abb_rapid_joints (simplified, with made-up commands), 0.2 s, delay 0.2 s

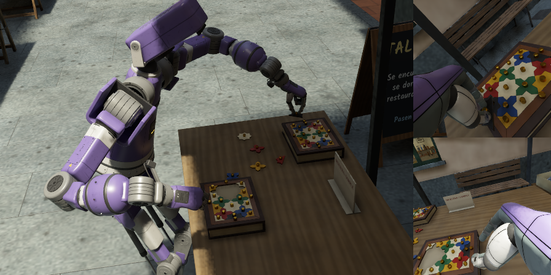R joints 162 125 -130 116 -70 70 -172, 336 -346 212, -5 71 -70, 100 6 0, 15, tips 15 26 124, 15 68 125, 6 44 74, -10 40 66. L joints 96 78 -92 100 58 -46 45, 511 413 112, 0 1 -100, -99 -15 0, 1, tips 15 -35 124, 16 -58 126, 7 -44 68, -10 -41 60. Torso joints 477. Base. Camera 798 -1457 1135, -30 80 -51, 95 30 -9
T_ROB_R: MoveAbsJ [162.1,125.2,-129.7,115.5,-70.0,69.5,-172.3], v10, fine, tool0;
T_ROB_R: g_MoveTo 14.8;
T_ROB_R: Set_thumb [15.1,25.9,124.4];
T_ROB_R: Set_index [15.5,67.7,125.4];
T_ROB_R: Set_middle [6.5,43.7,74.1];
T_ROB_R: Set_ring [-10.0,40.2,65.7];
T_ROB_L: MoveAbsJ [96.2,78.2,-91.7,100.4,57.6,-45.7,45.2], v10, fine, tool0;
T_ROB_L: g_MoveTo 0.9;
T_ROB_L: Set_thumb [14.9,-34.7,124.3];
T_ROB_L: Set_index [16.0,-57.5,125.6];
T_ROB_L: Set_middle [6.5,-43.8,68.2];
T_ROB_L: Set_ring [-10.1,-41.3,60.5];
Set_torso [476.6];
Set_base [0.0,0.0,0.0];

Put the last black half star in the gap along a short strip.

T_ROB_R: g_MoveTo 14.4;
T_ROB_R: Set_thumb [14.8,25.8,124.4];
T_ROB_R: Set_index [15.3,68.1,125.3];
T_ROB_R: Set_middle [6.4,43.8,74.3];
T_ROB_R: Set_ring [-9.9,40.3,65.4];
T_ROB_L: MoveAbsJ [95.3,79.5,-91.0,108.2,62.4,-42.9,33.1], v200, fine, tool0;
T_ROB_L: g_MoveTo 0.0;
T_ROB_L: Set_thumb [15.7,-40.2,122.7];
T_ROB_L: Set_index [16.4,-52.2,124.8];
T_ROB_L: Set_middle [6.5,-43.8,68.3];
T_ROB_L: Set_ring [-10.1,-41.3,60.6];
